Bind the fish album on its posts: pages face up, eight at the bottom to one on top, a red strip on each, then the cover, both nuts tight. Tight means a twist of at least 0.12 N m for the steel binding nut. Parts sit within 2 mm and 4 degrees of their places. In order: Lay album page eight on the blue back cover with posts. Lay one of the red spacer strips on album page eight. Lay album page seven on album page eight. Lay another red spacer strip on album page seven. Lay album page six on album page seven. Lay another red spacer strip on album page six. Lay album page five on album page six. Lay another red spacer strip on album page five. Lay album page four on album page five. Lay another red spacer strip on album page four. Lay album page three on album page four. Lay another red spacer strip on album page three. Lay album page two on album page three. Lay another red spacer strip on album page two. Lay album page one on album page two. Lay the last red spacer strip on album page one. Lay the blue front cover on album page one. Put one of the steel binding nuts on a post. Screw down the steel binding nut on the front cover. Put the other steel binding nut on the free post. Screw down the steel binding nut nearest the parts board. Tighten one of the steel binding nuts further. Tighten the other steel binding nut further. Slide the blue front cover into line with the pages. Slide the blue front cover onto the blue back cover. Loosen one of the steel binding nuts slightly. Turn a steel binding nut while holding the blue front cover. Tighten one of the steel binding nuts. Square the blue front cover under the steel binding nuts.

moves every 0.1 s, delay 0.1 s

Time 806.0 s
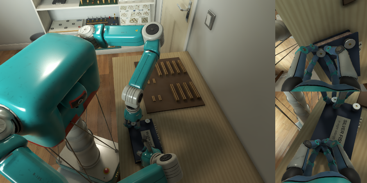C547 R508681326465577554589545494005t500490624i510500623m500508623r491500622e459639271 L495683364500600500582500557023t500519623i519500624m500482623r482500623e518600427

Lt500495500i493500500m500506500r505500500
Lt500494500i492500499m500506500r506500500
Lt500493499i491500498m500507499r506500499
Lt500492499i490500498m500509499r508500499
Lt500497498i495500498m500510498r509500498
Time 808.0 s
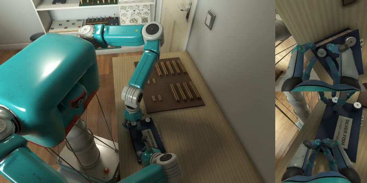C547 R508682326465577554589545494005t500490624i510500623m500508623r491500622e459639271 L495683364500600499582500557042t500528623i527500624m500472623r472500623e518600427

L500499500
L501499500
hold
hold
hold
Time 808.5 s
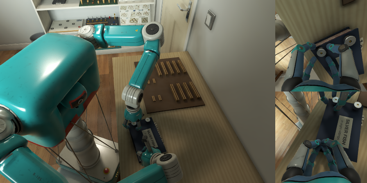C547 R508682326465577554589545494005t500490624i510500623m500508623r491500622e459639271 L495683364500600499582500557042t500528623i527500624m500472623r472500623e518600427

hold
hold
hold
hold
hold
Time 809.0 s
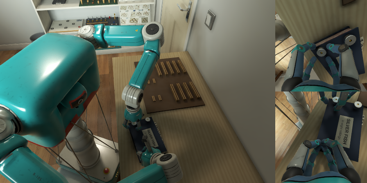C547 R508682326465577554589545494005t500490624i510500623m500508623r491500622e459639271 L495683364500600499582500558042t500528623i527500624m500472623r472500623e518600427

hold
hold
hold
hold
hold
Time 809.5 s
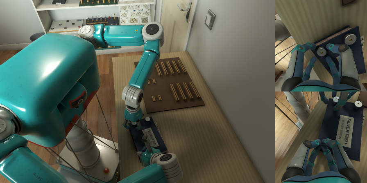C547 R508682326465577554589545494005t500490624i510500623m500508623r491500622e459639271 L495683364500600499582500558042t500528623i527500624m500472623r472500623e518600427

hold
hold
hold
hold
hold
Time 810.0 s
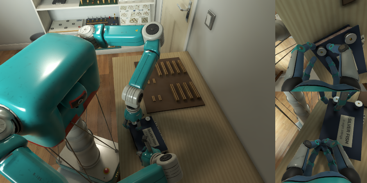C547 R508682326465577554589545494005t500490624i510500623m500508623r491500622e459639271 L495683364500600499582500558042t500528623i527500624m500472623r472500623e518600427

hold
hold
hold
hold
hold
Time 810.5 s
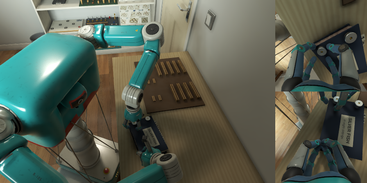C547 R508682326465577554589545494005t500490624i510500623m500508623r491500622e459639271 L495683364500600499582500558042t500528623i527500624m500472623r472500623e518600427

hold
hold
hold
hold
hold
